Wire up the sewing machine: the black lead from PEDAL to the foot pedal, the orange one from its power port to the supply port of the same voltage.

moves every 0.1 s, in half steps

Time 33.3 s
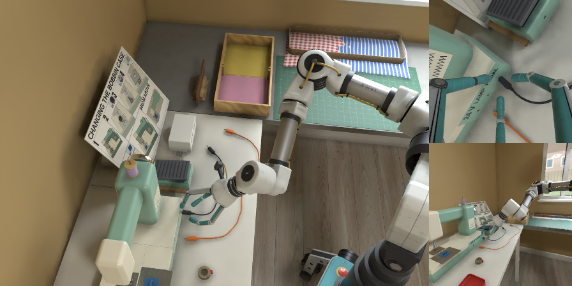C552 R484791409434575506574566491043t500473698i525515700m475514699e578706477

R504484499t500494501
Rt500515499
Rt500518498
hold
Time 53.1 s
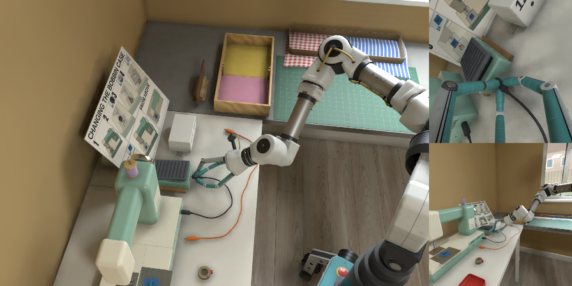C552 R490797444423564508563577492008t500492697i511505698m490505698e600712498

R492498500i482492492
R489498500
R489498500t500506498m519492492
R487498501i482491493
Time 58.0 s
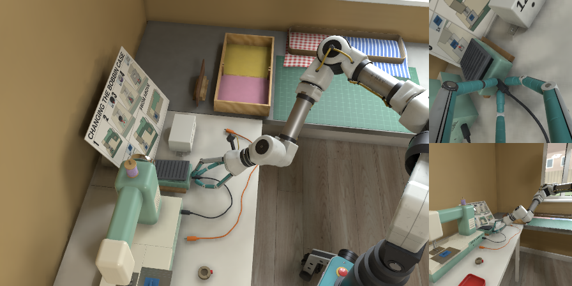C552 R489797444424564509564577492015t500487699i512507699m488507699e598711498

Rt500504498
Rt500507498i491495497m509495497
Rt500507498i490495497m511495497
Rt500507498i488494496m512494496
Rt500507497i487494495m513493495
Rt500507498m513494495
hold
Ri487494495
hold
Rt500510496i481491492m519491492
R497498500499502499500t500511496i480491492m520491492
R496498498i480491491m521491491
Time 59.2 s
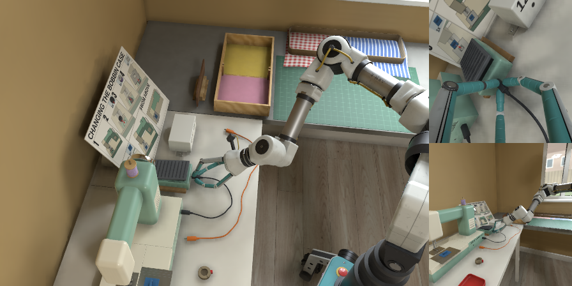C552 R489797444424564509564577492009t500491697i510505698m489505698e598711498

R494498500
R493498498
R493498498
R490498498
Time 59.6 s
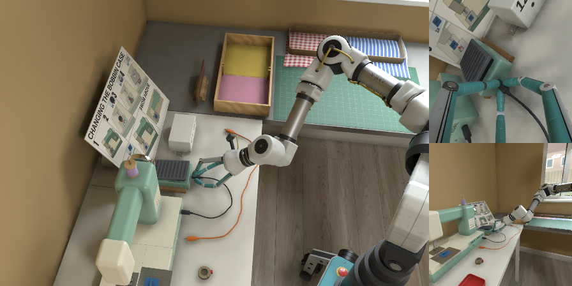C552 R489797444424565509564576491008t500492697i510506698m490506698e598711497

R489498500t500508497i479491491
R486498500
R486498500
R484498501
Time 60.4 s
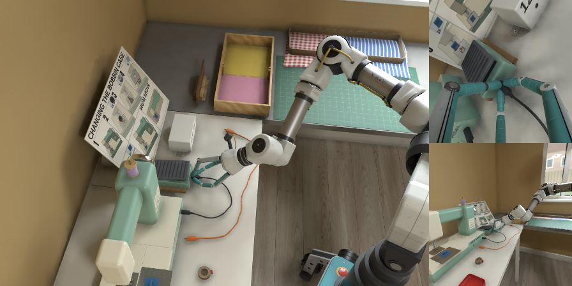C552 R487797444424565509564576491006t500496696i510506698m490506698e597710497

Rt500502500i477492491m523492491
hold
Ri478493491
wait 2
R496502498
R499502499t500501500i477493490m523493490
R503504497
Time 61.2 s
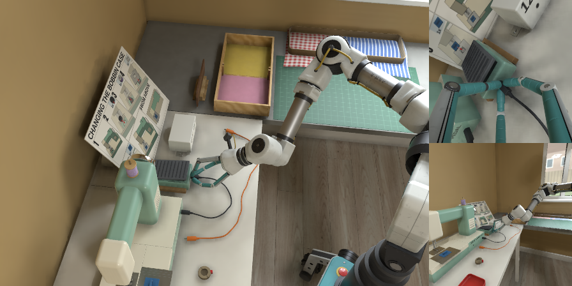C552 R487797444424565509564576491006t500495696i510506698m490507698e597710497

R509502497
R509502497t500500501i476494490m524494490
hold
Ri475494489m525494489
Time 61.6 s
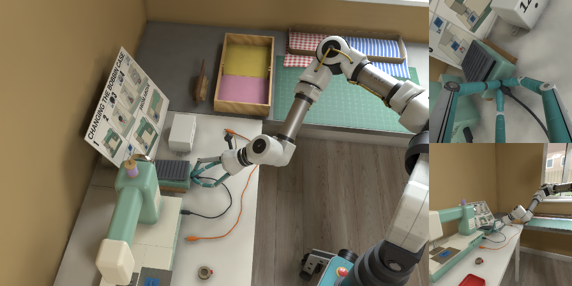C552 R487797444424564509564577491007t500493697i510505698m490505698e597711497

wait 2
R503502497501500499500t500501500i487498496m513497496
Rt500501500i500501500m500501500
R507498496t500499500i501501500m499501500
R511496495m501500500
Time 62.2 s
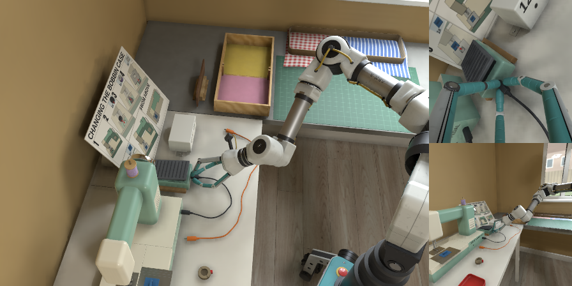C552 R487797444424564509564577492010t500492698i512506699m488506699e597711497

R517488495m500501500
R526480495t500499500i500501500
R536468494t500491501i506504500m493505500
R541462494t500484501i512507500m488508500
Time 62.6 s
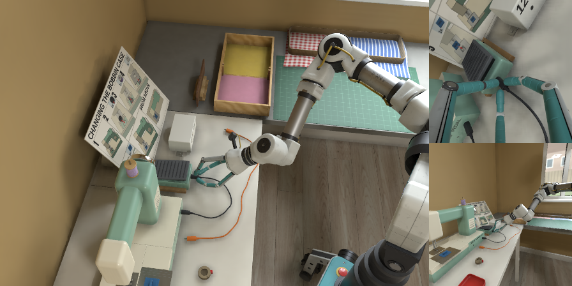C552 R491795443424565509564576492016t500488698i513507699m486508699e599709498

R531468495t500484501i511507500m489507500
R518480496i507504501
Rt500496501
hold
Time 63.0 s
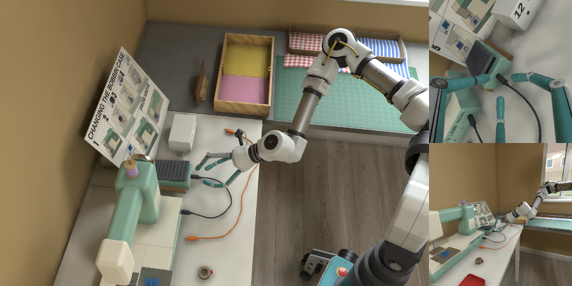C552 R495791443424565509564576492044t500472699i525514700m475514699e602706500

Rt500499500m500500501
hold
R500490489
R502476470500496500500
R505460441500492500500
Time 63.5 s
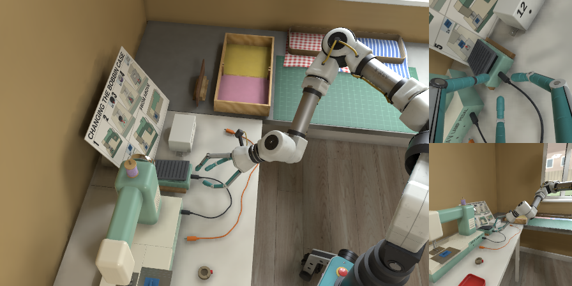C552 R495789441424565509564576492045t500471699i525514700m475514700e601706500

R507454411500488500500
R509460390500486500500
R509474379500486500500e446486455
R511492374500486500500e441498446
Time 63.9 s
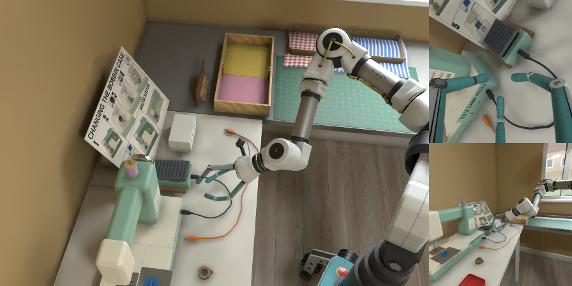C552 R496783423424565503565576497045t500471699i525514700m475514700e594702494

R509506373500484500500
R506518373500484500500
R499526377500484500500
R496534391499486501500
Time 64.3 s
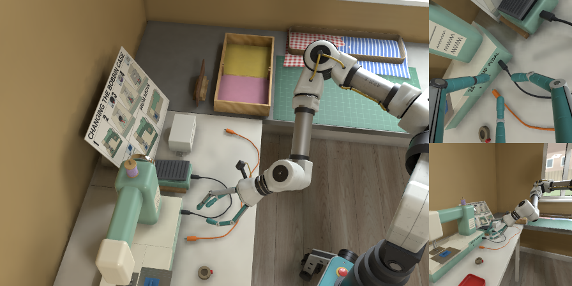C552 R497786405424565497565576502045t500471699i525514700m475514700e583704484

R495540411499488501500
R499538438499492501500
R498530460500494500500
R498520477500496500500
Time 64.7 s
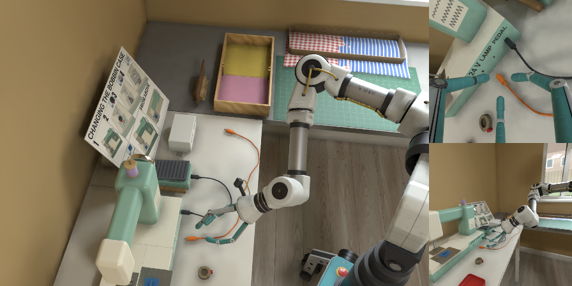C552 R496792392424564492564577505045t500471699i525514700m475514700e578711477

hold
hold
hold
hold
R487510493t500505500i495498500m505497500
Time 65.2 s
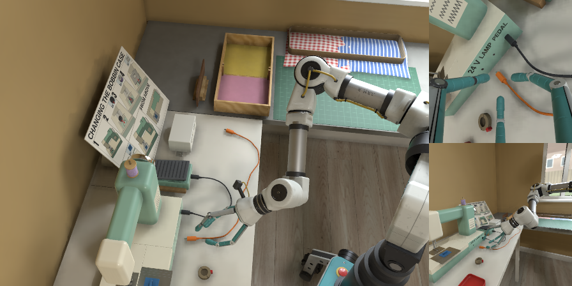C552 R496793391424564491564577506044t500471699i525514700m475514700e577712476

R475520491t500507500i493496500m508496500
R462530489t500511500i489494500m510494500
R459532492t500503499i495497498m505497498
R463530493t500508498i490494497m510494497
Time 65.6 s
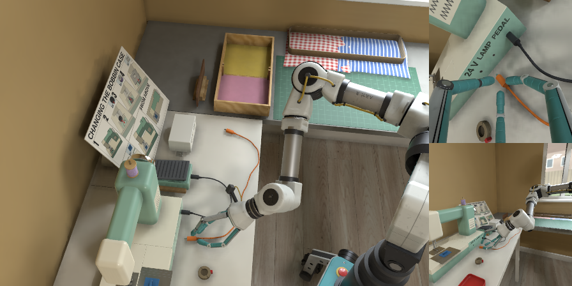C552 R490798390424564491564577506022t500481699i514508698m486508699e575715473

R472528494t500503500i498499500m502499500
R483522497t500502500i498499500m502499500
R492516497t500504499i494497498m506497498
R499510499t500508498i489494496m512494496
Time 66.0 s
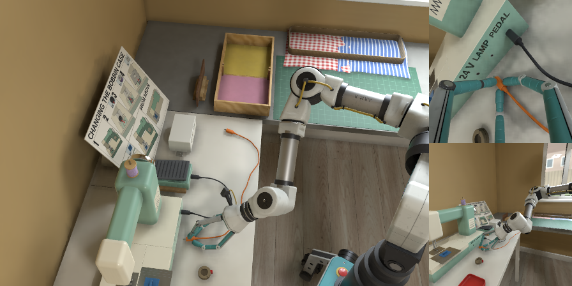C552 R487801389424564491564577506013t500486698i511505698m489505698e575718471

Rt500506498
Rt500496502i502505502m497505502
Ri501505502m500504502
Rt500502500i495501500m505501500
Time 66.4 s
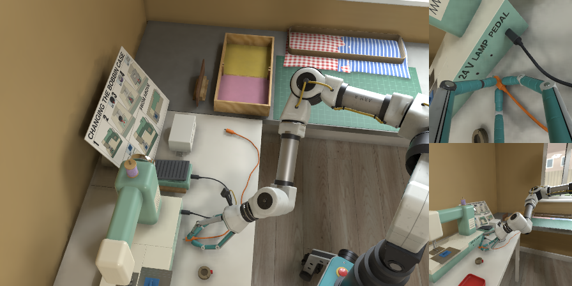C552 R487802389424564491564577506013t500485699i512503698m489503698e575718471

Rt500508497i490498497m511497497
Rt500509497i487497496m513496496
Rt500506498
Rm513497495
hold
R500502497
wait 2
R500496497t500504499i489499497m511499497
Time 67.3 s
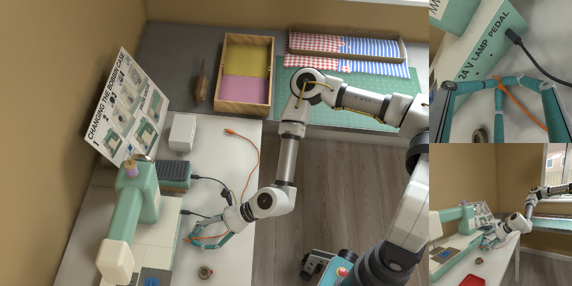C552 R487802389424564491564577506009t500489698i511502698m490502698e575719471

R500488497t500503499i490499497m510499497
R502480496500504500500i491500497m509500497
R502470493501510501500t500501500
R503466480501518504500i492499497m508499497
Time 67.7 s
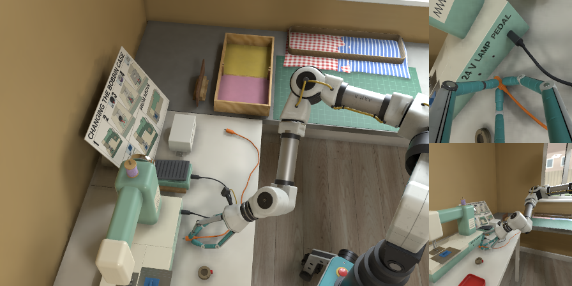C552 R487800389424564493564577505009t500490697i511504698m490504698e574717471

R502464468500524506500t500499500
R503478462500526506500i491498497m509498497
R500490465500522506500
R495502474501516504500t500502500i493499498m507498498
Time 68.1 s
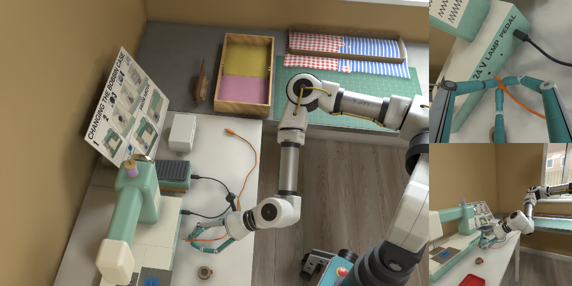C552 R487795385422562503562579496009t500489697i511503698m490503698e570718463

R493504484500510503500
R495502494501506501500t500501500
hold
hold
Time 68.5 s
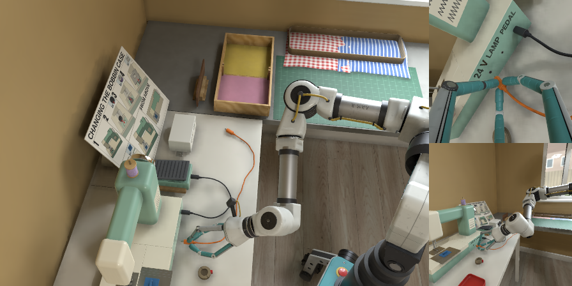C552 R486796384421561507561579494009t500490698i511504698m489504698e568720459

hold
R494500497501502504500m507499498
R487500495501504507500
R485500495
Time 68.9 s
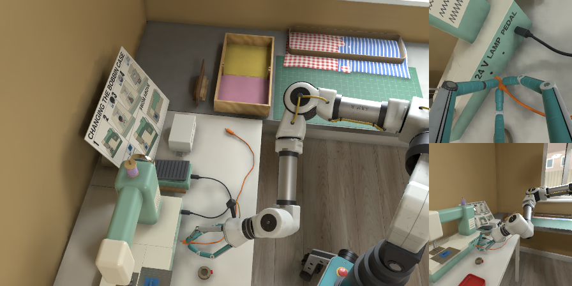C552 R485796384420559508559581493009t500490698i511504698m490504698e568721458

R486498497
R487496498
R489496500
R489496500
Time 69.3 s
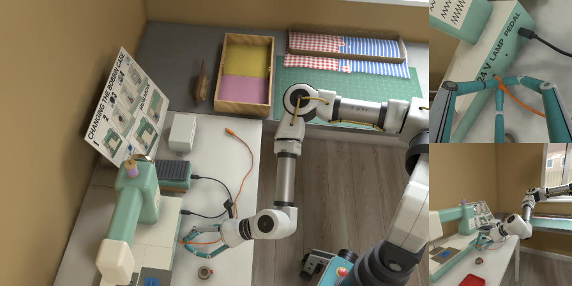C552 R483796384419558509558581493009t500490698i511504698m490504698e568721457

R492498497
R494500497
R496500496
hold
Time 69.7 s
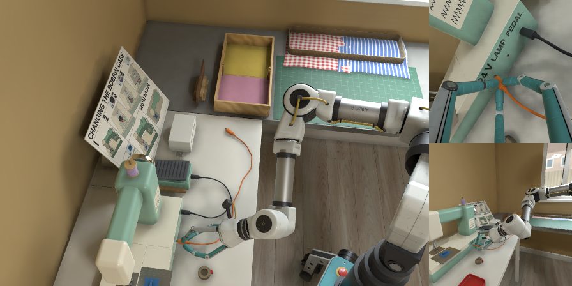C552 R481796384419559509558581493009t500490697i511504698m490504698e568721457

hold
hold
R500498500500496503500t500502499i491497497m509497497
R500498500501492504500t500509497i483492494m517492493
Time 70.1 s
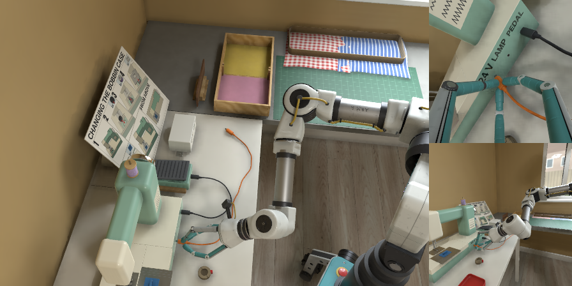C552 R481796384419558508558581493008t500491697i511504698m490504698e568721457

R499500501501492504500t500513495i478489490m523489490
R496500501i477489490
R493500501t500509496m523490489
R492500500
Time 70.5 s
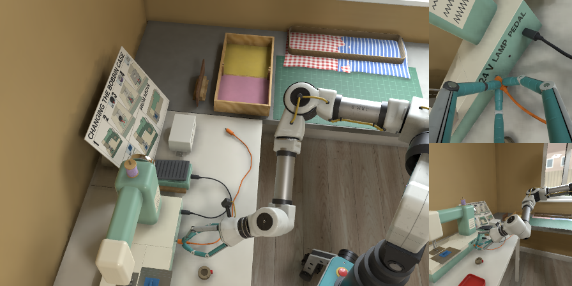C552 R481796384418557506557582496005t500495695i510504698m491502698e568721459

R489498500i477489490m523492490
R489498500m523493490
R487498501500500500500i476488489m524493490
R487498501t500507498
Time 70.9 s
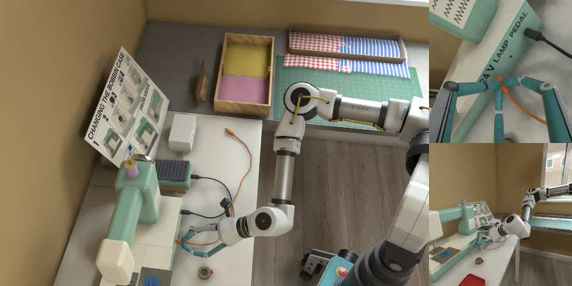C552 R480796384418557505557582496004t500496695i510505698m491502698e568721458

R484498501t500506498i477488490m524494490e497494497
R483498502i476487489m525494490
R484500501t500505498i479491491m521493491
R484500501
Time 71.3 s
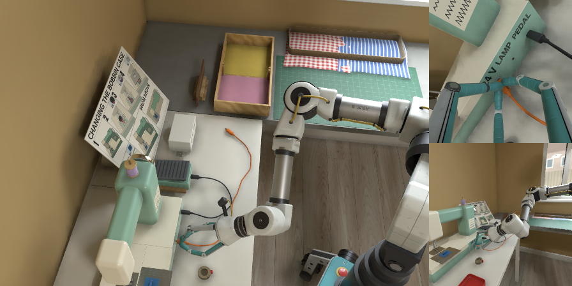C552 R478795384418557505557582496000t500499694i509502697m491500697e568720458

hold
Rm521493491
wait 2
R493500498t500503499i482493493m519495493
Rt500496502i491498497m509500497
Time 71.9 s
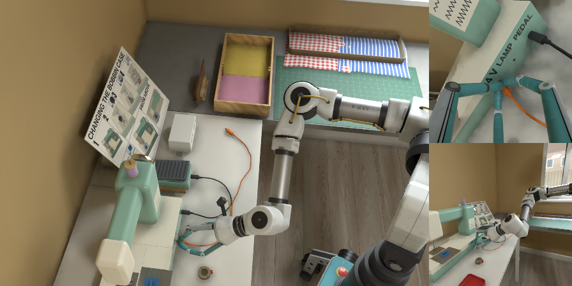C552 R478795385418557506557582496000t500499694i509502697m491500697e568720458

R496498498t500483505i505506502m494509502
R501496499t500486505
R514490498t500486503i511510503m489511503
R524482499t500483501i513510501m487509501
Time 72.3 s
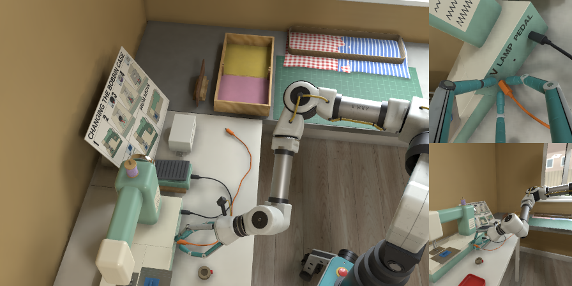C552 R478795384418557505557582496026t500482699i518510700m482510700e568720458

R537472498t500481501i510506500
R544466497t500485501m495503500
R537474495t500497500i501500500
R523484495t500504500
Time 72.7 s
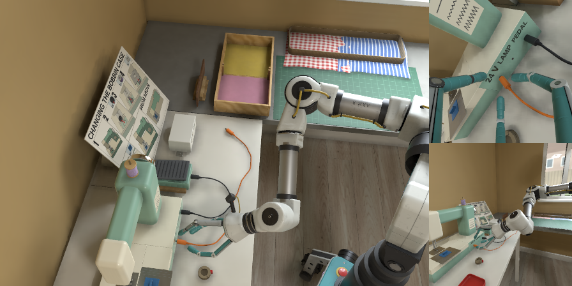C552 R484790384418557505557582495048t500467699i525515699m475515700e569717461

Rt500505500
Rt500503500
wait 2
R492510494499510490500t500505500i496497500m504497500
R485522490499520482500t500508500i494496500
